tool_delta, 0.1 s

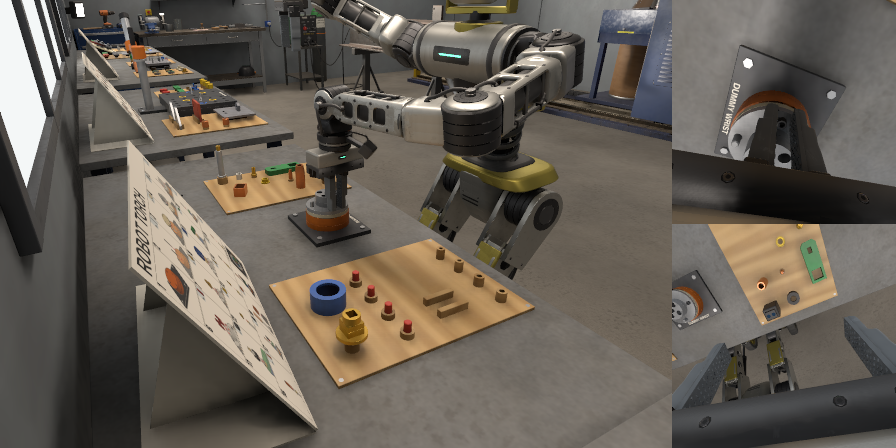R -114 95 1207, 0 100 0, -30 0 96, 110. L -9 385 887, 0 100 0, -82 0 -57, 14. Base. Camera 1236, -1 44 90, 100 2 0

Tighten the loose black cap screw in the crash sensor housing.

R500500501 L499497500500500447500 B500500500
